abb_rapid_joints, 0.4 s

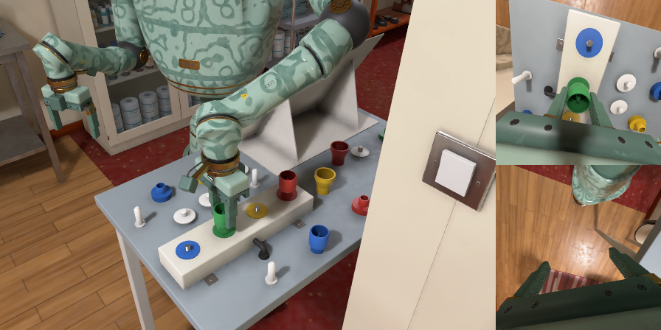R joints 2 -2 3 118 69 -160 67, 332 -250 84, 0 0 -100, 0 100 0, 110. L joints 77 36 -103 77 103 -77 -145, 503 243 86, 0 0 -100, -51 -86 0, 38. Torso joints 439. Base. Camera 1072 511 675, -75 -28 -60, -35 94 -1
T_ROB_R: MoveAbsJ [1.9,-1.7,2.7,118.3,68.8,-160.1,67.1], vmax, fine, tool0;
T_ROB_R: g_MoveTo 110.0;
T_ROB_L: MoveAbsJ [77.1,36.2,-103.3,76.9,103.2,-76.7,-145.2], vmax, fine, tool0;
T_ROB_L: g_MoveTo 38.3;
Set_torso [438.7];
Set_base [0.0,0.0,0.0];

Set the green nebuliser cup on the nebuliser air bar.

T_ROB_R: MoveAbsJ [1.9,-1.6,2.7,118.3,68.8,-159.9,67.0], vmax, fine, tool0;
T_ROB_L: MoveAbsJ [76.8,35.9,-103.3,76.6,103.0,-77.0,-162.0], vmax, fine, tool0;
T_ROB_L: g_MoveTo 53.3;
